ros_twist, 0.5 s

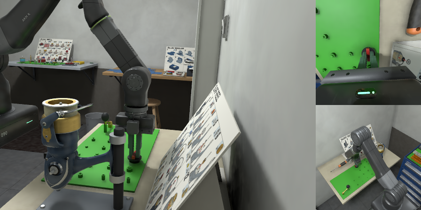R 582 -37 28, 0 0 -100, 100 2 0, 9. Base. Camera 747 -768 373, -13 96 -25, 99 15 5

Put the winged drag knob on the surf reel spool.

twist: {linear: {x: -0.008, y: -0.018, z: 0.068}, angular: {x: 0.00, y: 0.01, z: 0.05}}
gripper: {position: 0.006}
cmd_vel: {linear: {x: 0.000, y: 0.000}, angular: {z: 0.000}}
